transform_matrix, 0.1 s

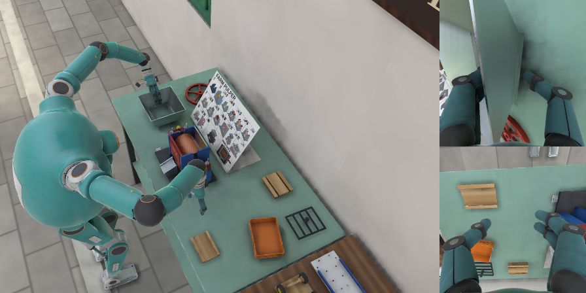R 402 -346 171, 0 0 -100, -3 100 0, 74, tips 0 -46 146, 12 45 147, -12 45 147. L 497 400 34, 2 -64 -77, -2 77 -64, 36, tips 0 27 145, 12 -26 146, -12 -26 147. Base. Camera 59 -1132 1581, 31 56 -77, 90 -44 4
right matrix: -1.000 -0.027 0.001 0.402 -0.027 1.000 0.003 -0.346 -0.001 0.003 -1.000 0.171; gripper: 0.074; thumb: 0.000 -0.046 0.146; index: 0.012 0.045 0.147; middle: -0.012 0.045 0.147
left matrix: -1.000 -0.021 0.016 0.497 -0.026 0.765 -0.643 0.400 0.001 -0.643 -0.766 0.034; gripper: 0.036; thumb: 0.000 0.027 0.145; index: 0.012 -0.026 0.146; middle: -0.012 -0.026 0.147
base: 0.000 0.000 0.000

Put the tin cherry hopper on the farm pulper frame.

right matrix: -1.000 -0.027 0.001 0.402 -0.027 1.000 0.003 -0.346 -0.001 0.003 -1.000 0.170; gripper: 0.075; thumb: 0.000 -0.047 0.146
left matrix: -1.000 -0.021 0.016 0.497 -0.026 0.766 -0.642 0.400 0.001 -0.643 -0.766 0.034; gripper: 0.029; thumb: 0.000 0.023 0.145; index: 0.012 -0.023 0.146; middle: -0.012 -0.021 0.147
